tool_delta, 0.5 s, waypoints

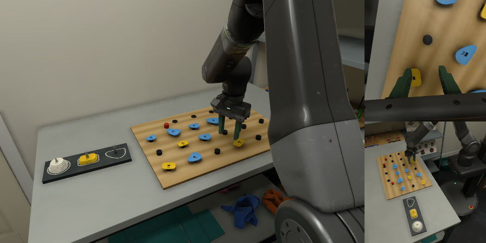R 151 450 659, -1 100 0, -77 -1 64, 48. Base. Camera 519, -1 52 85, 100 2 0

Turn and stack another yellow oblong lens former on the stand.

R468472509501499498500 B500500500
